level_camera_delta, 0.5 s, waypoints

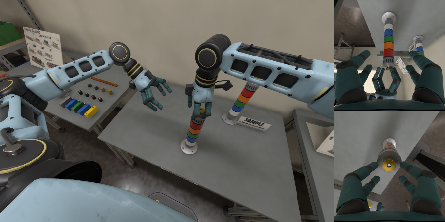R 111 367 301, 0 100 1, 9 1 -100, 44, tips 18 -30 131, 19 30 131, -19 30 131, -19 -30 131. L -20 373 365, 65 72 -26, 37 0 93, 80, tips 19 48 131, 19 -48 131, -19 -48 131, -19 48 131. Base. Camera 709, 0 78 63, 100 0 0

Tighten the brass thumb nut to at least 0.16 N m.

R500500498500482500501t500500500i500500500m500500500r500500500 L500500500500500500501i500500500m500500500r500500500 B500500500
